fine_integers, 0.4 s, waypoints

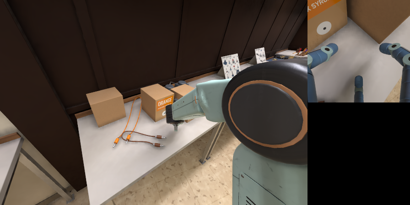R 489 -172 90, 52 -48 -71, -81 -52 -25, 84, tips 0 -50 146, 43 25 147, -43 25 147. Base. Camera 63 174 564, 76 -34 -55, -41 -91 0
48877,-17210,8999,23666,-14518,11305,8408,0,-5003,14645,4341,2479,14673,-4332,2516,14675,0,0,0

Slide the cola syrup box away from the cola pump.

47532,-19456,9658,20804,-19081,11902,8457,0,-5000,14634,4359,2458,14628,-4328,2532,14665,-4,7,0
